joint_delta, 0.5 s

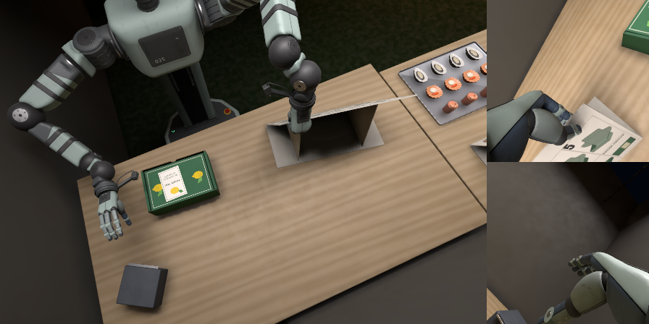R joints 84 65 63 103 -48 29 -107, 634 -293 975, 88 8 -47, 47 5 88, 81, tips 13 -12 103, 18 91 104, 4 91 104, -11 92 102. L joints 141 22 28 76 55 -48 -51, 532 273 1031, -45 7 -89, -88 13 46, 0, tips 13 -31 104, 17 -42 105, 3 -43 105, -10 -43 103. Torso joints 669. Base. Camera 863 42 1732, -36 7 -93, 35 93 -6

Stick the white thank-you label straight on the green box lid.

Rt500500500i500500500m500500500r500500500 L496478528512502505539501t501488496i500503498m500502499r500502499 B500500500
